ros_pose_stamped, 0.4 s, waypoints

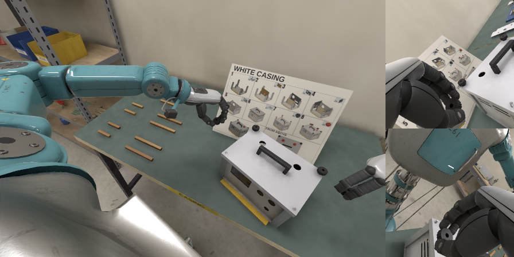R 453 -123 1067, -16 18 -97, -76 60 24, 16, tips 15 31 123, 23 61 125, 6 63 125. L 455 237 1067, 19 -29 -94, -80 50 -32, 15, tips 17 -33 124, 23 -63 125, 6 -64 124. Base. Head 39 47. Camera 106 50 1442, 54 43 -73, 63 -78 0
right_pose: {position: {x: 0.4534, y: -0.1234, z: 1.0674}, orientation: {x: 0.432, y: -0.894, z: -0.117, w: 0.036}}
right_gripper: {position: 0.0156}
right_thumb: {thumb_x: 0.0152, thumb_y: 0.0312, thumb_z: 0.1233}
right_index: {index_x: 0.0234, index_y: 0.0606, index_z: 0.1248}
right_middle: {middle_x: 0.0060, middle_y: 0.0630, middle_z: 0.1248}
left_pose: {position: {x: 0.4554, y: 0.2366, z: 1.0671}, orientation: {x: -0.467, y: 0.866, z: -0.176, w: 0.014}}
left_gripper: {position: 0.0154}
left_thumb: {thumb_x: 0.0167, thumb_y: -0.0331, thumb_z: 0.1236}
left_index: {index_x: 0.0234, index_y: -0.0626, index_z: 0.1246}
left_middle: {middle_x: 0.0062, middle_y: -0.0645, middle_z: 0.1242}
base: {forward: 0.0000, left: 0.0000, turn_left: 0.000}
head: {pan: 0.677, tilt: 0.812}

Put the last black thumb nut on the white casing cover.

right_pose: {position: {x: 0.4168, y: -0.0886, z: 1.0477}, orientation: {x: 0.578, y: -0.812, z: -0.075, w: 0.035}}
right_gripper: {position: 0.0005}
right_thumb: {thumb_x: 0.0165, thumb_y: 0.0493, thumb_z: 0.1172}
right_index: {index_x: 0.0224, index_y: 0.0542, index_z: 0.1227}
right_middle: {middle_x: 0.0057, middle_y: 0.0510, middle_z: 0.1198}
left_pose: {position: {x: 0.4395, y: 0.2023, z: 1.0475}, orientation: {x: -0.633, y: 0.771, z: -0.069, w: -0.014}}
left_gripper: {position: 0.0006}
left_thumb: {thumb_x: 0.0167, thumb_y: -0.0541, thumb_z: 0.1156}
left_index: {index_x: 0.0226, index_y: -0.0540, index_z: 0.1222}
left_middle: {middle_x: 0.0058, middle_y: -0.0525, middle_z: 0.1192}
base: {forward: 0.0001, left: 0.0000, turn_left: 0.000}
head: {pan: 0.676, tilt: 0.812}
